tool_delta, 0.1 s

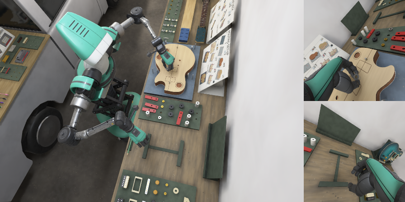R -142 1096 287, 0 100 1, 79 1 -61, 28, tips 15 25 124, 21 68 125, 4 69 125, -12 69 122, -27 71 109. L 22 1182 830, 0 100 0, -73 0 68, 14, tips 15 -31 124, 24 -62 126, 7 -59 125, -10 -43 56, -22 -42 51. Base. Camera 1303, -7 90 43, 100 8 0

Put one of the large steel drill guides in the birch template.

R500500500500500500501t500500501i499500500m500500500r500501500l500501500 L456527500499500500486t501490497i498507498m500503499r500501500l500500500 B500500500
